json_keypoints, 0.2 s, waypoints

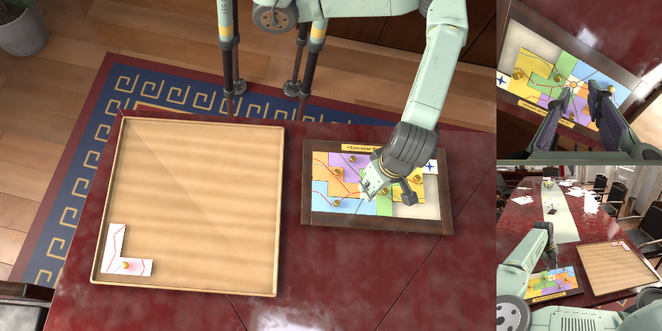R 640 237 104, 1 0 -100, 46 -89 0, 30. Base. Camera 958 -44 1050, -36 -1 -93, -3 100 0
{"arm": {"points": [638.9, 237.0, 223.8, 628.0, 259.5, 103.8, 651.0, 215.3, 103.8]}, "base": [0.0, 0.0, 0.000]}

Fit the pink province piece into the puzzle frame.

{"arm": {"points": [655.2, 184.6, 229.0, 643.9, 206.9, 109.0, 666.8, 162.7, 109.0]}, "base": [-0.1, 0.0, 0.000]}
